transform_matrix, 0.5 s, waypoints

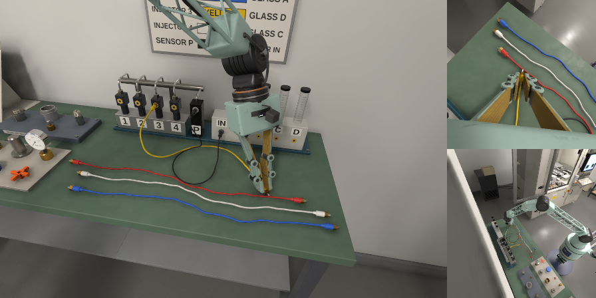R 642 -731 28, -25 -26 -93, -56 83 -8, 12. Base. Camera 160 -681 508, 78 11 -61, 16 -99 3
matrix: -0.792 -0.557 -0.252 0.642 -0.499 0.827 -0.260 -0.731 0.353 -0.080 -0.932 0.028; gripper: 0.012
base: 0.000 0.000 0.000

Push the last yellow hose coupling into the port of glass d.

matrix: -0.746 -0.626 -0.227 0.642 -0.565 0.775 -0.282 -0.732 0.353 -0.082 -0.932 0.048; gripper: 0.000
